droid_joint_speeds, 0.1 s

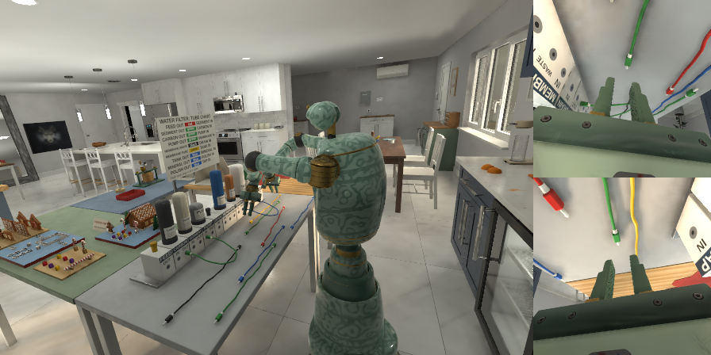R joints 111 31 -129 93 -128 98 -62, 518 -302 102, 3 -49 -87, 100 6 0, 24. L joints 107 -4 -127 71 -113 103 -55, 520 80 103, 5 50 -87, -100 6 -2, 24. Torso joints 313. Base. Camera -144 1162 654, 42 -86 -27, -91 -42 -8

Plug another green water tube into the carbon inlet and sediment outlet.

[-0.02, -0.02, 0.02, -0.05, 0.04, 0.06, 0.07, 0.78, -0.03, -0.01, 0.01, -0.04, 0.02, 0.04, 0.09, 0.78, 0.000, 0.000, 0.000, 0.00]
